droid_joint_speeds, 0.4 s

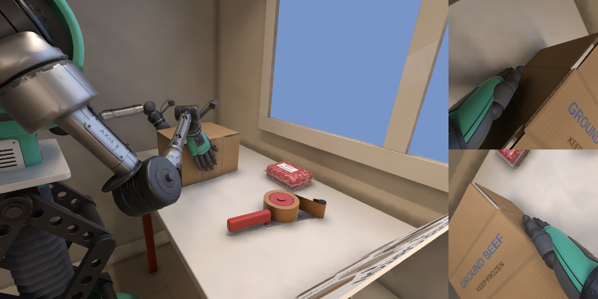R joints 29 14 -44 99 26 -72 137, 502 70 141, 29 86 -42, 34 -50 -79, 30, tips 56 104 75, 27 144 97, 4 153 102, -17 142 101, -40 123 85. L joints 17 35 -11 88 63 -72 83, 517 226 97, 11 -90 -42, -43 -42 80, 29, tips 55 -104 74, 27 -143 97, 5 -153 102, -18 -145 97, -40 -123 85. Torso joints 348. Base. Camera 39 -647 435, 61 72 -34, 77 -64 1

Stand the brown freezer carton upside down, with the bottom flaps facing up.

[-0.69, 0.21, -0.08, 0.07, -1.59, 1.51, 0.22, 0.69, 0.000, 0.000, 0.000, 0.000, 0.000, 0.000, 0.000, 0.000, 0.000, 0.000, 0.000, 0.000, 0.000, 0.000, 0.000, -0.67, -0.31, 0.55, 0.03, 0.92, 0.97, -1.86, 0.69, 0.000, 0.000, 0.000, 0.000, 0.000, 0.000, 0.000, 0.000, 0.000, 0.000, 0.000, 0.000, 0.000, 0.000, 0.000, 0.001, 0.000, 0.000, 0.000]
